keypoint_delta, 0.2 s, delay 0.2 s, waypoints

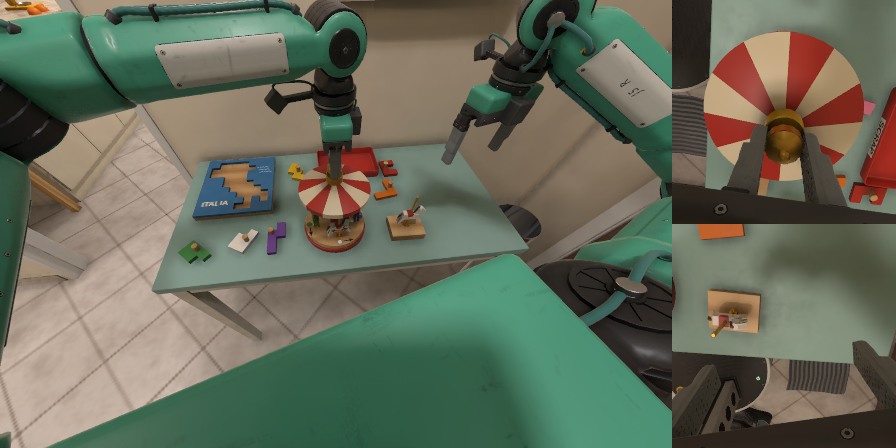R 277 278 391, 0 100 0, 93 0 37, 110. L -4 301 369, 0 100 0, -11 0 99, 28. Camera 517, 0 81 59, 100 0 0

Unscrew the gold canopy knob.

R500500500500500500500499500 L501501501492499492505499504
